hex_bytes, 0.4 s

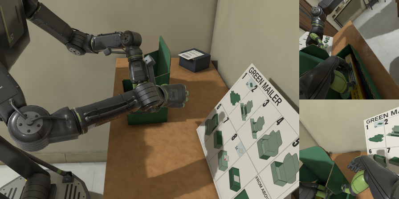R 75 478 831, -13 53 84, 99 0 15, 51, tips 15 15 125, 21 80 125, 4 80 125, -13 80 121, -27 83 109. L -38 571 958, 9 100 1, -23 1 97, 33, tips 15 -23 125, 21 -70 125, 4 -70 125, -13 -71 122, -28 -73 110. Base. Camera 1422, 1 52 85, 100 -2 0

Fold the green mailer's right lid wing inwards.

7F37FD7E98008008007708008008008008008008008008008008008008008008008027FC7FF800800800A6B80A7F47FF800800800800800800800800800800800800800800800
